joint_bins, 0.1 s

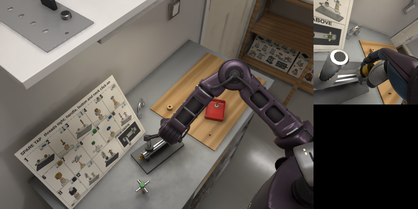R joints 119 7 -133 103 -94 75 -40, 503 -54 84, 0 1 -100, 63 -78 0, 28, tips 9 18 104, 21 57 105, 6 61 105, -8 34 53, -18 33 48. Torso joints 692. Base. Camera 193 365 965, 39 -47 -79, -78 -63 -1

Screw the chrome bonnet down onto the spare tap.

128 122 124 120 139 130 133 38 128 128 128 128 128 128 128 128 128 128 128 128 128 128 128 128 128 128 128
